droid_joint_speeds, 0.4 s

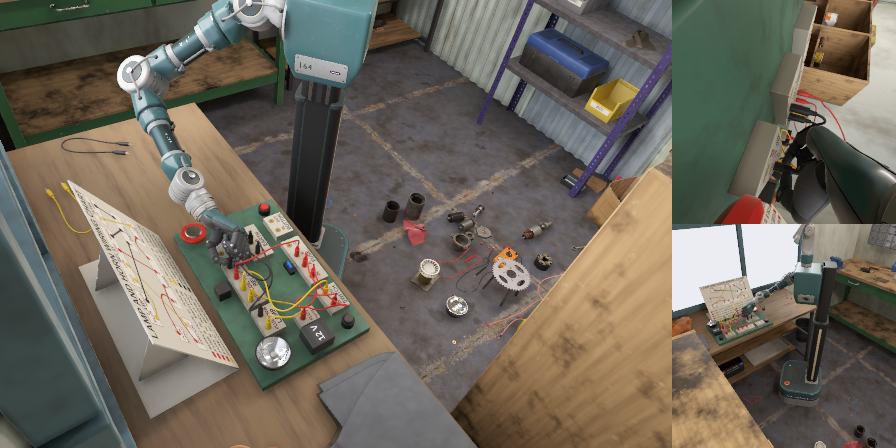R joints 33 51 -64 97 -53 12 32, 554 -69 834, 85 26 -45, -27 96 5, 0, tips 14 37 104, 19 56 108, 6 45 63, -10 43 56, -22 42 51. Torso joints 718. Base. Camera 1211 182 1791, -67 -3 -74, -19 97 14

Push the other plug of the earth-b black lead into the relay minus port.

[0.04, 0.03, -0.03, 0.03, -0.01, -0.02, 0.04, 1.00, 0.000, 0.000, 0.000, 0.000, 0.000, 0.000, 0.000, 0.000, 0.000, 0.000, 0.000, 0.000, 0.000, 0.000, 0.000, 0.000, 0.000, 0.000, 0.000]
